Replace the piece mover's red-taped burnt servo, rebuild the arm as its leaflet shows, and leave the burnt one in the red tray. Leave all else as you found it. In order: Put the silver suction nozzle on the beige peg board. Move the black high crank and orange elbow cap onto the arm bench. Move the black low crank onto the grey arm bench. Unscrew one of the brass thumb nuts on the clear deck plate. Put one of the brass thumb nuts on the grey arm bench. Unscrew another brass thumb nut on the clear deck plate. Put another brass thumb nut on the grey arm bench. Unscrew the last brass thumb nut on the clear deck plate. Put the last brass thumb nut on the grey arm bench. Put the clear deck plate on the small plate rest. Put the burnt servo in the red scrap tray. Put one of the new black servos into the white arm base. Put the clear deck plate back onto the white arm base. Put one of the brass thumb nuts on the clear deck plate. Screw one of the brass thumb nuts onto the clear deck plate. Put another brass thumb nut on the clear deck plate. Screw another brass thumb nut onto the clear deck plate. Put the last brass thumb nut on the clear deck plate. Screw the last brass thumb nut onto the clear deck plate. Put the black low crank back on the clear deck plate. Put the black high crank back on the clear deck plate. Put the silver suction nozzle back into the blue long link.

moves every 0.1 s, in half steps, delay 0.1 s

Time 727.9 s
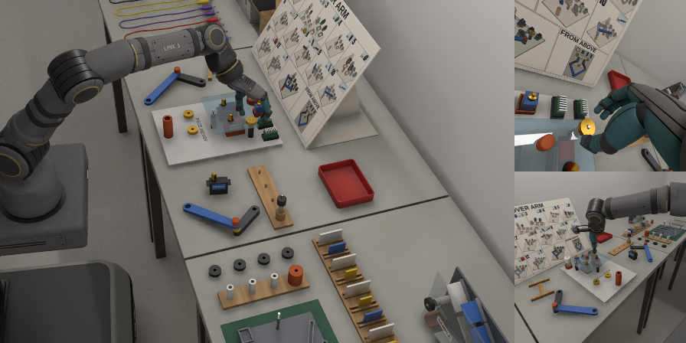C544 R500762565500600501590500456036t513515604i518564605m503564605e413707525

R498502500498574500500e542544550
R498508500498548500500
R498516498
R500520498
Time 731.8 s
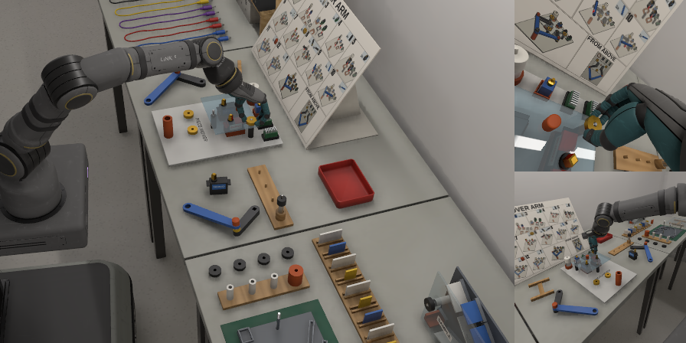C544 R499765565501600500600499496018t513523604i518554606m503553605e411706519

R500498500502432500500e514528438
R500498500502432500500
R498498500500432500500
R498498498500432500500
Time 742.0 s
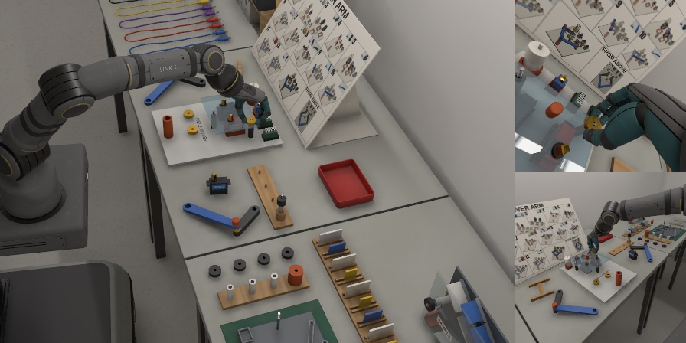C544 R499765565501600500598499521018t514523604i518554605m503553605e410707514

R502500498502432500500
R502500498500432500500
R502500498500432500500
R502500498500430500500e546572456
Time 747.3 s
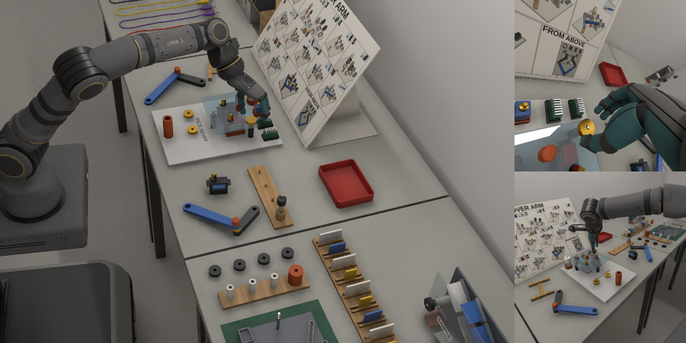C544 R500761565501600501577500436036t513515605i518563605m503563605e416709530

R500506500498552500500
R500514500498530500500
R498522498
R498522498
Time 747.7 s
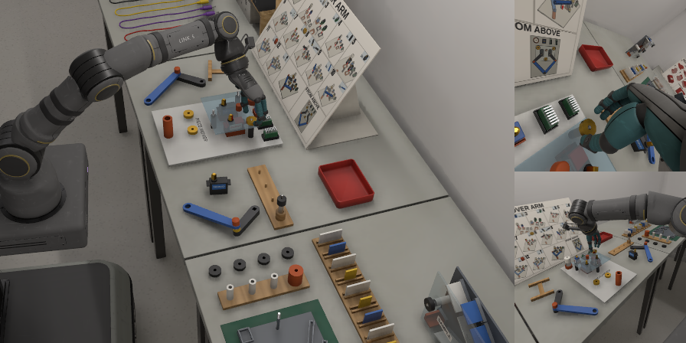C544 R500762565501600500561500420036t513515605i518563605m503563605e420713535

R500518498
hold
hold
hold
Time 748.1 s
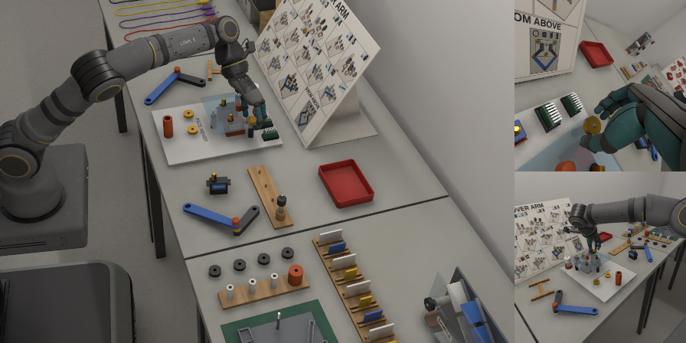C544 R500765565501600500560499420036t513515605i518563605m503563605e420714535

hold
Rt500506500i500496500m500496500
Rm500495500
Rt500506500i500496500
Rt500505500i500496500m500495500
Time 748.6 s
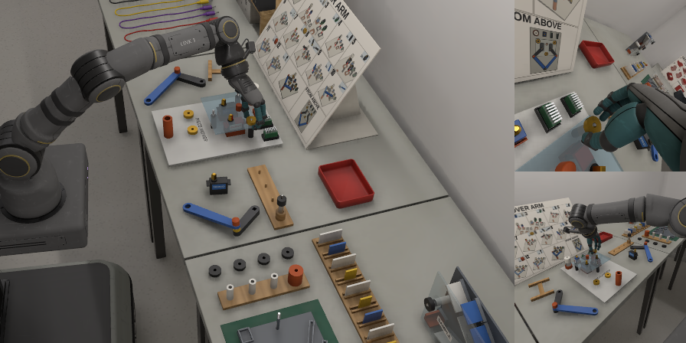C544 R500765565501600500560499420029t513519605i517560605m503560605e420714535

Rt499500500i500496500m500495500
Rt500499500i500496500m500495500
R500500498i500496500m500495500
Ri500496500m500495500
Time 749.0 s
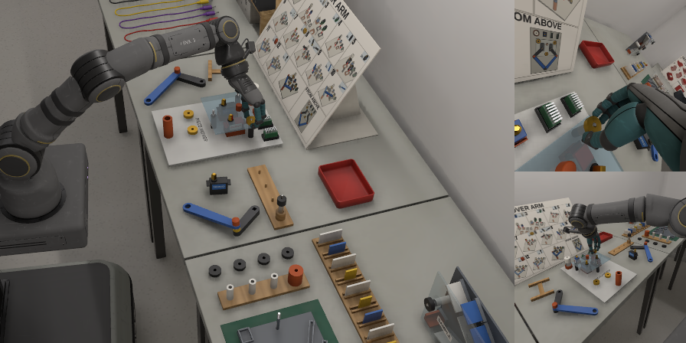C544 R500765565501600500560499420024t513519605i517556605m503554605e420714535

Ri500496500m500495500
Rt500504500i500499500m500499500
Rt500510498i500496499m500498499
Rt501516496i500493497m501497498
Rt501517495i500490496m501495497
Rt501517495i499489496m501493497
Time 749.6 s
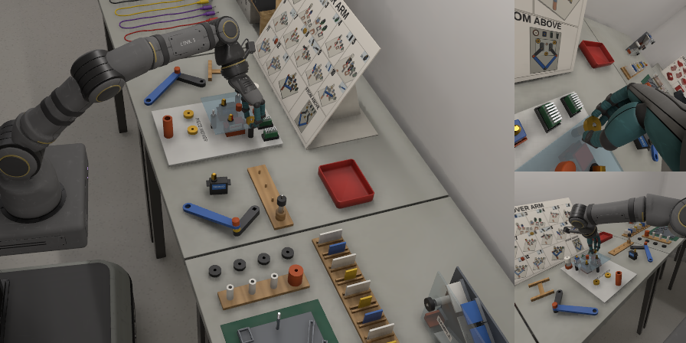C544 R500765565501600500560499420019t513521604i518553605m503552605e420714535

Ri499489497
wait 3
R500498500500494500500
R500498500500478500500
R500498500500462500500
R500498500500446500500
R500498500500438500500
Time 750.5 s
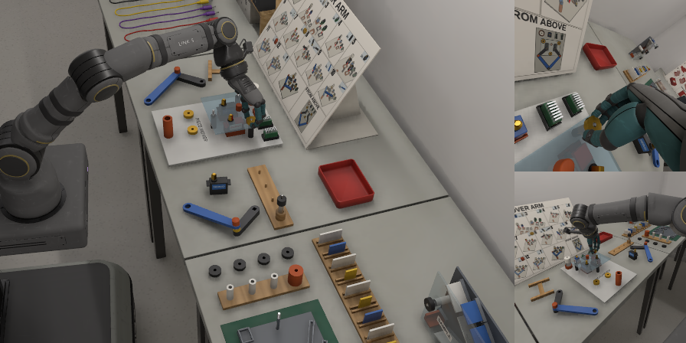C544 R500765565501600500566499425018t513522604i518553605m504552605e419713533

R500498500500434500500e468472454
R500498500500432500500
R500498500500432500500
R500498500500430500500
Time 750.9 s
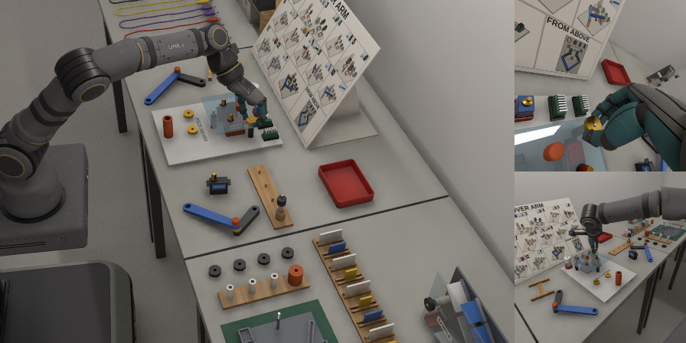C544 R500765565501600500587499451018t514522604i518553605m504552605e414708527

R500498500500430500500
R500500500500430500500
R498500500500432500500e492502450
R498500500500432500500
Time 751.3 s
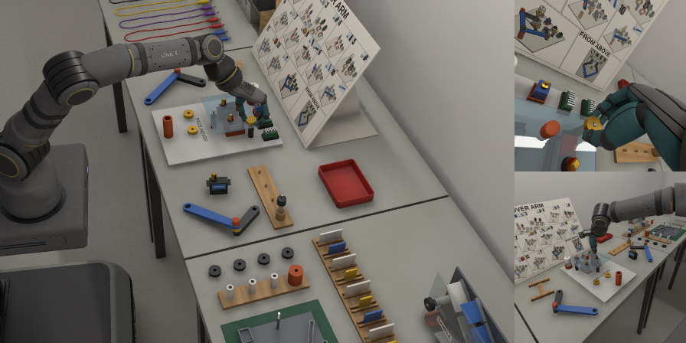C544 R500765565501600500600499490018t514522604i518553605m504552605e410706519

R498500500500432502500
R498500500502432502500
R498500500502432500500
R498500500502432500500
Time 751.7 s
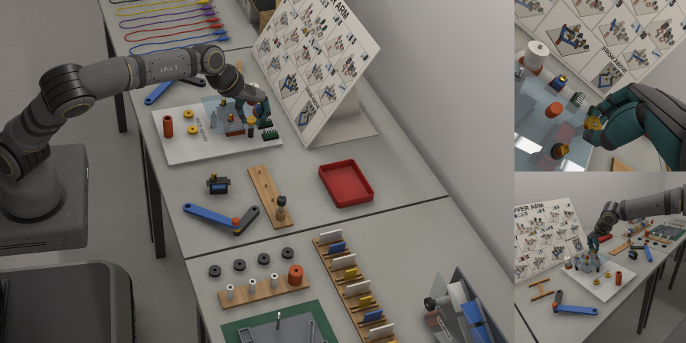C544 R499765565500600500597500526018t514522604i518553605m504552605e411709510

R498500500500430500500
R498500500500430500500
R498500500500430500500
R498500500500432500500e544572464
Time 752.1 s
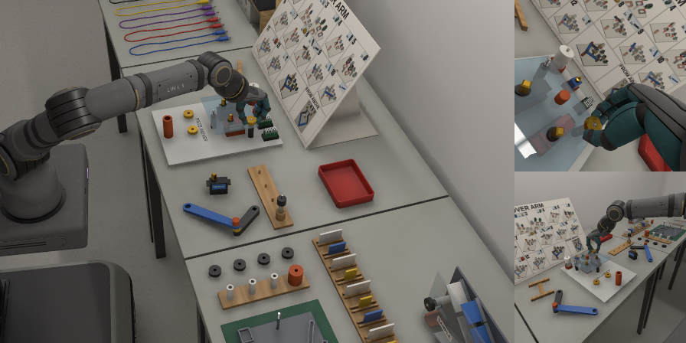C544 R499765565501600500584499555018t514522604i518553605m504552605e415714504

R498500500500432502500
R498500500500432502500
R498500500500430502500
R498500498500430500500
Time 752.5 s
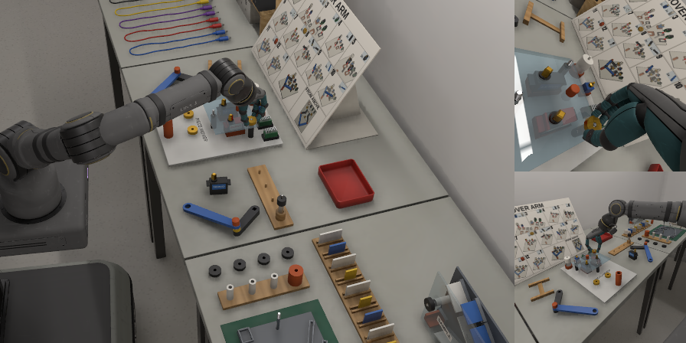C544 R499765565500600500559500581018t513522604i518553605m504552605e421725499

R498500498500430500500
R498500498500432500500
R498500500500436500500
R498500500500446500500
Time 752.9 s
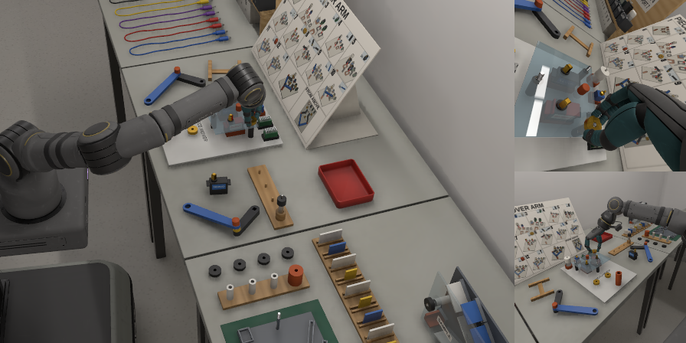C544 R499765565500600500526500597018t514522604i518553605m504552605e428733502

R498500500500464500500
hold
hold
hold
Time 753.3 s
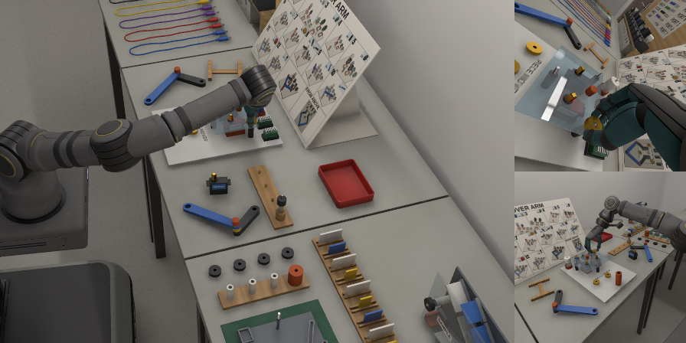C544 R499765565500600501503499600018t513522604i518553605m504552605e432736508

hold
Rt500513497i499491497m500494498
R498498498t500506499i500496499m500497499
Rt500499500i500501500m500501500
hold
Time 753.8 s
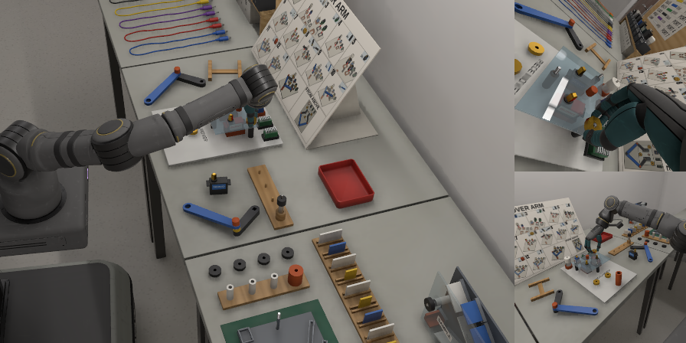C544 R499765565500600500502500600019t513521604i518553605m503552605e432736509

Rt500498500i500502500m500502500
Rt501498500i500502500m500502500
Rt501496500i500505500m500505500
R500500500t500494500i500508500m501511499
Rt499496500m500509499
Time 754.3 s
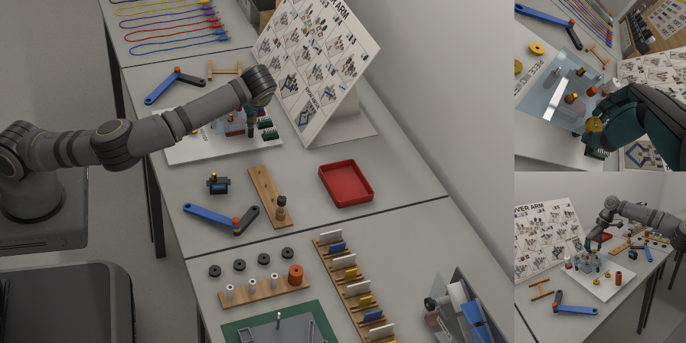C544 R499765565500600500502500600030t514517604i518559606m503559606e432736508

Rm500505500
hold
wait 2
R502492498
R502484498
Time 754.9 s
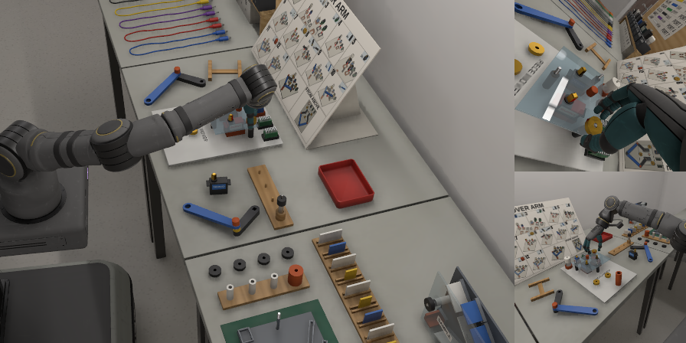C544 R499765565500600500502500600037t513515604i518563605m503564606e432736508

R502478498500514500500
R502478498500530500500
R500484498500556500500e470470452
R500490500500576500500
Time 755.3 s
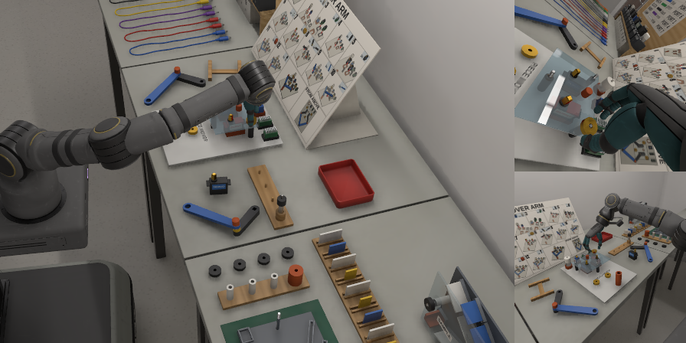C544 R499762565500600500510500599037t513515604i518563605m503564606e431735508

R500494500500592500500
R500498500502598500500
R500500500502602500500
R500500498502602500500e436410516
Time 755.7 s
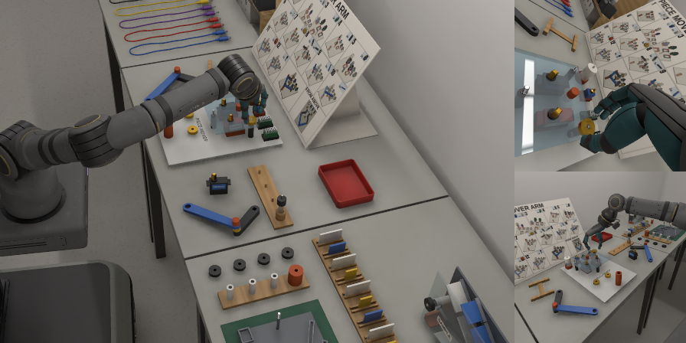C544 R499762565500600500554500584037t513515604i518563605m503564606e424727501

R500500498502604500500
R502500498500604500500
R502500500500604498500
R502498500500604498500e466444586
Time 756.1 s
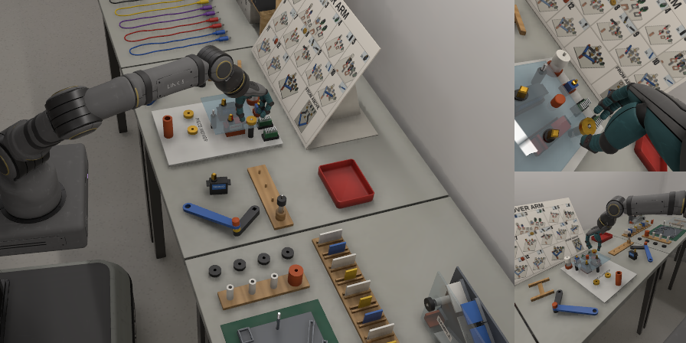C544 R499762565499600500590501544037t513515604i518563605m503564606e414713505

R502496498502604498500
R500496498502604498500
R500496498500604498500
R500496498500604498500
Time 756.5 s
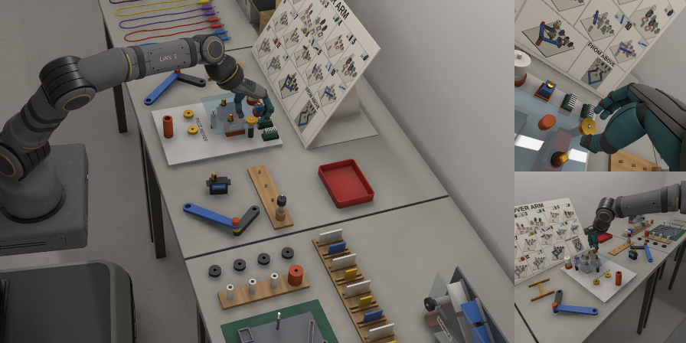C544 R499762565499600501600501491037t513515604i518563605m503564606e410706518

R502496498498604498500
R500498500500604498500
R500500500498592500500e550546560
R498502500498578500500
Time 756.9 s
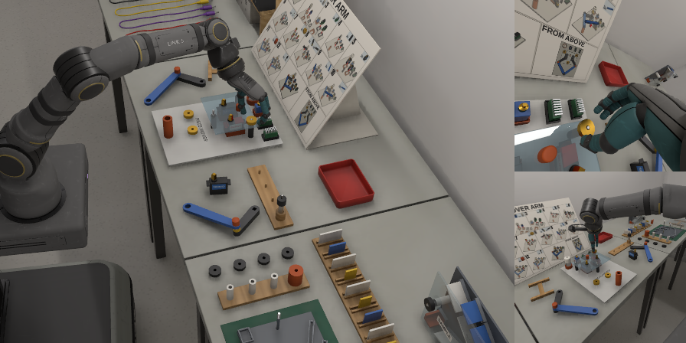C544 R500761565500600501581500441037t513515604i518563605m503564606e414708528

R498508500498552500500
R498514500500530500500
R498518500
R500520500
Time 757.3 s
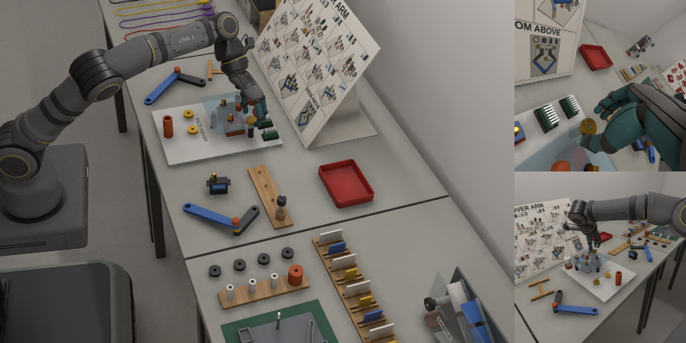C544 R500763565501600500561500420037t513515604i518563605m503564606e420714535

R500516500
hold
hold
R500502498
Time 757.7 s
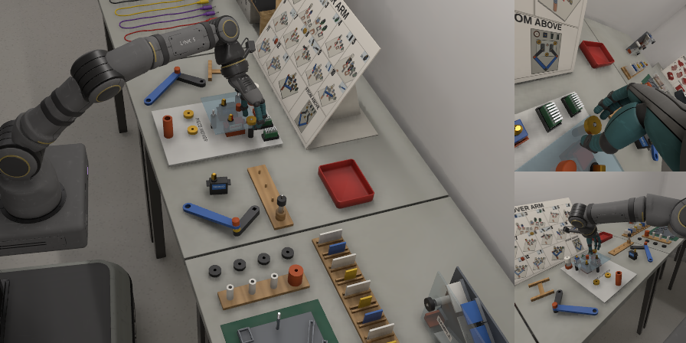C544 R500765565501600500560500420037t513515604i518563605m503564606e420714535

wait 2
Rt500503500i500498500m500498500
Rt500506500i500494500m500494500
Rt500506500
Rt500505500i500494500m500494500
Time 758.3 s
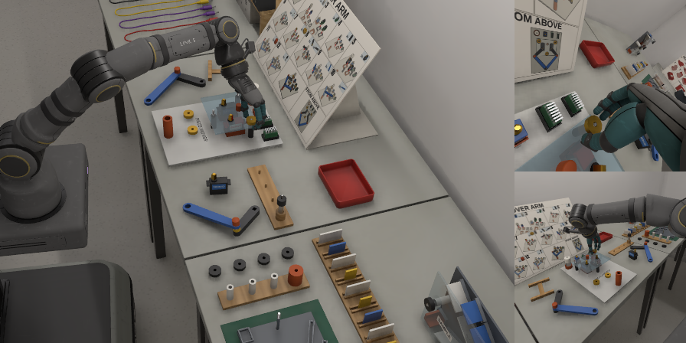C544 R500765565501600500560500420028t513519605i518559606m503560606e420714535

Rt500504500i500494500m500494500
Rt500504500i500494500m500494500
Rt500499500i500494500m500494500
Rt500501500i500498500m500499500
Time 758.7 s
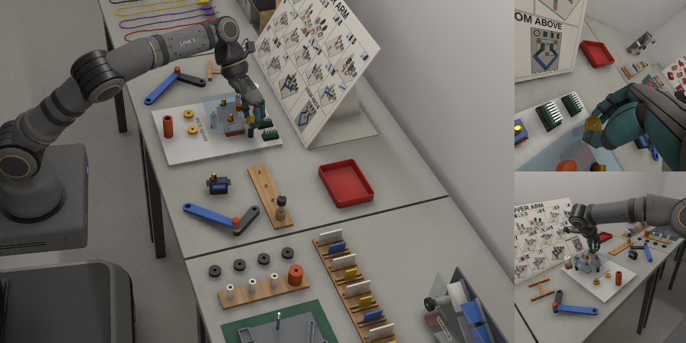C544 R500765565501600500560500420021t513521605i518555606m503554606e420714535

Rt500507498i499495498m500498498
Rt501515496i499492497m500497498
Rt501519495i499489496m500495498
Rt501517495
Ri500488496m501494498
R500498498
Ri499488496
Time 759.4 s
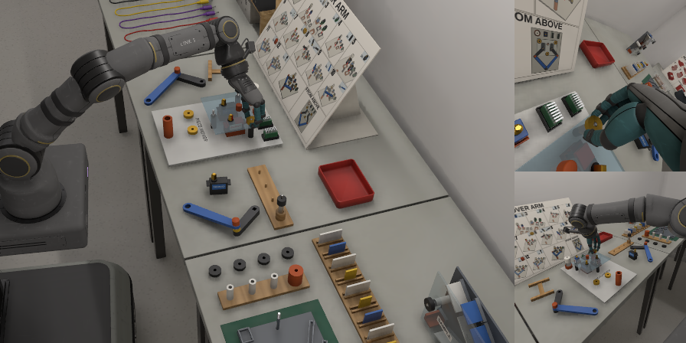C544 R500765565501600500560500420018t513523604i518554605m503553605e420714535

hold
hold
R500498498500494500500
R500498498500478500500
R500498498500462500500
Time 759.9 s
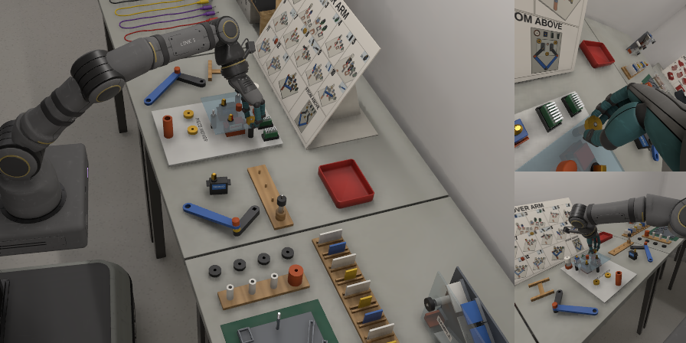C544 R500765565501600500560500420019t513523604i518554605m504553605e420714535

R500498498500446500500
R500498498500438500500
R500498498500434500500e468470454
R498498498500432500500
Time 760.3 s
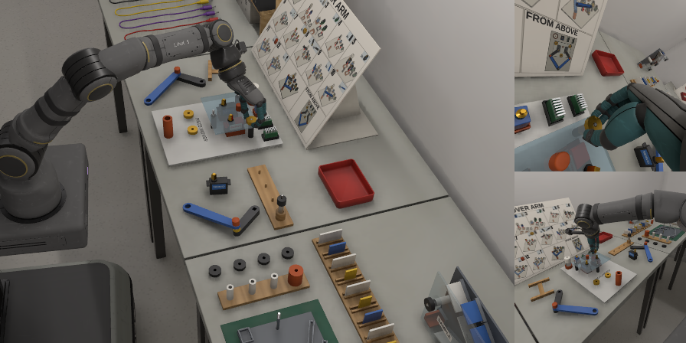C544 R500765565500600500577500436019t513522604i518553605m504553605e417710530

R498496498500432500500
R498498500500430500500
R500498500500430500500
R500498500500430500500
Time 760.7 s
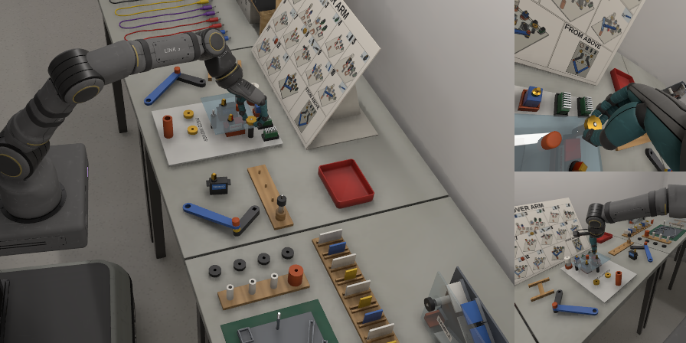C544 R499765565500600500594500467019t514522604i518554605m504553605e412706524

R500498500500432500500e490502450
R500498498500432500500
R500498498500430500500
R500498498500430500500
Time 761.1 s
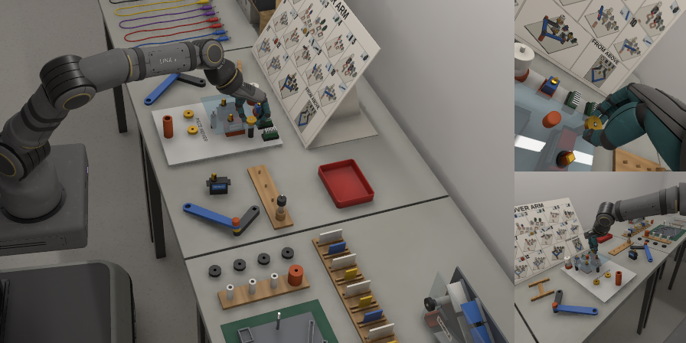C544 R499765565500600500600500503018t514523604i518554605m504553605e410706517

R500498498502430500500
R498498498502432500500t499516495
R498498498502432500500e532556434
R498498498500432500500
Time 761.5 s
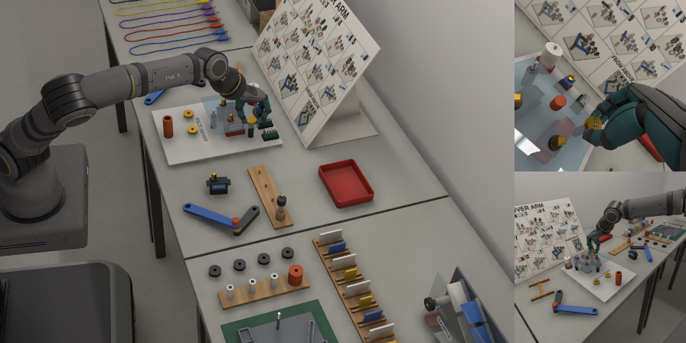C544 R499765565500600500590500543018t514523604i518554605m504553605e413712506

R498498496500430500500
R498498496500430500500
R498498496502430500500
R498498496502432500500
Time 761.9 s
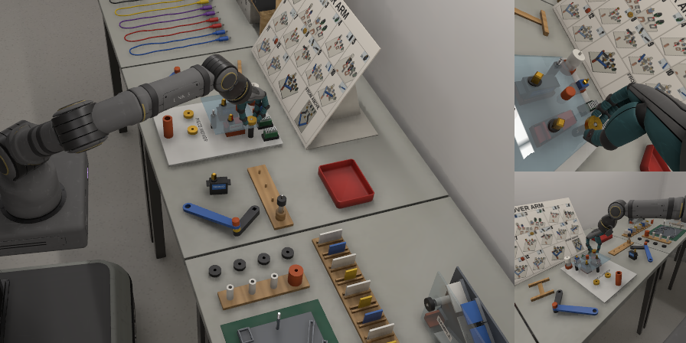C544 R499765565501600500572500569019t513523604i518554605m504554606e418719500

R498500498500432502500
R500500498500432502500
R500500498500430502500
R500500498500432500500
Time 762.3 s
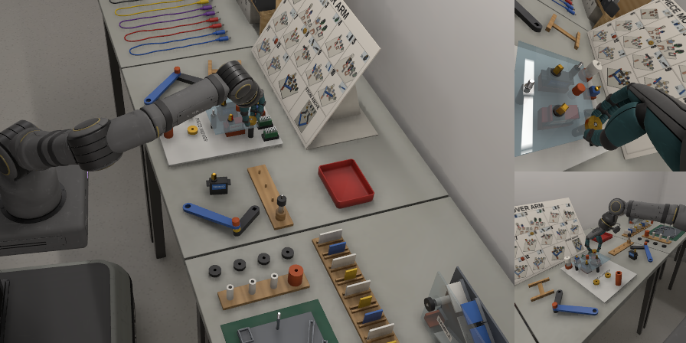C544 R499765565501600500544500590019t513523604i518554606m504554606e424729499

R500500498500436500500
R500500498500446500500
R500500498500464500500
hold
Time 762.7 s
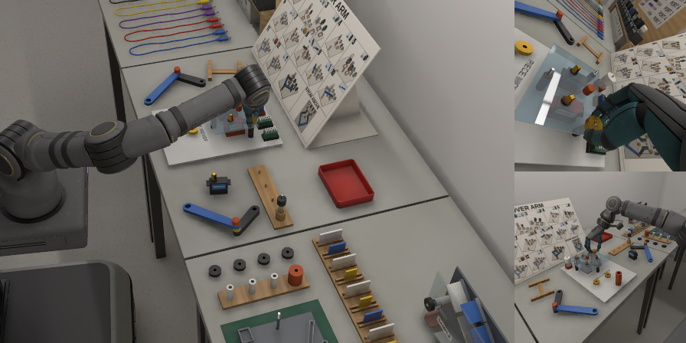C544 R499765565500600500508500600019t513523604i518554606m504554606e431736507

hold
hold
hold
Rt499513497i500490497
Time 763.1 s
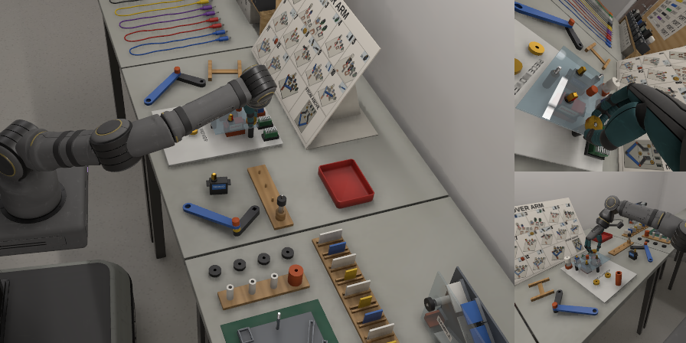C544 R499765565501600501502499600019t513523604i518554606m504554606e432736508

Rt500505499i500496499m500497499
Rt500499500i500501500m500501500
Rt500499500
Rt500498500i499502500m500502500
Rt500498500i500502500m500502500
Rt500495500i500505500m500505500
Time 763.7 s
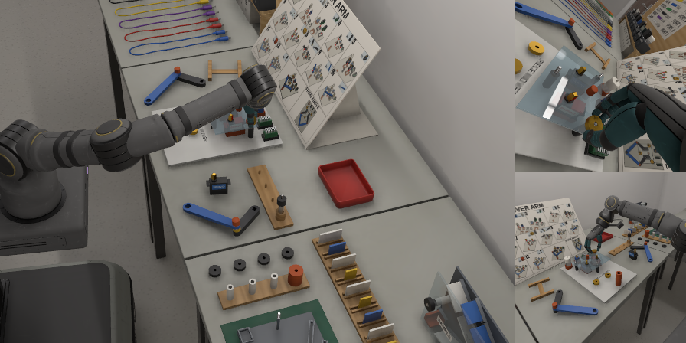C544 R499765565501600500502500600023t513521604i518557606m504556606e432736508

Rt500493500i500509499m500508499
Rt500495500i500507499
Ri500503500m500504500
R500498500m500501500
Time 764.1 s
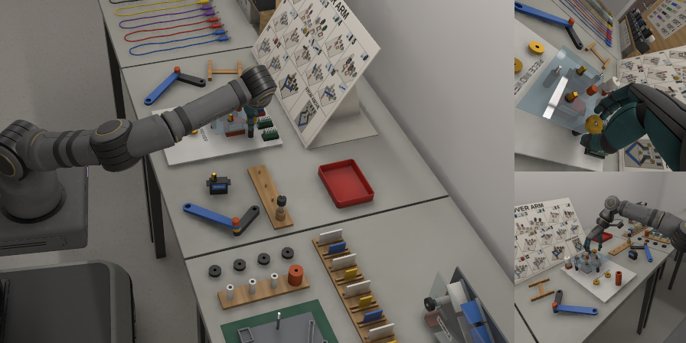C544 R499765565500600500502500600036t513515604i518564605m504564605e432736508

R500490500
R500482502
R502478502500512500500
R502478502500530500500e486486480
R502484500500556500500
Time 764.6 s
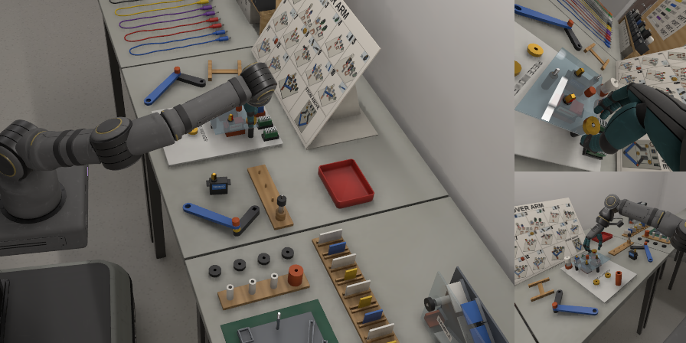C544 R499764565500600500503500600036t513515604i518564606m503564605e431735509

R502492498500576500500
R500496498500592500500
R500500498502598500500
R500500498502602500500e434416488
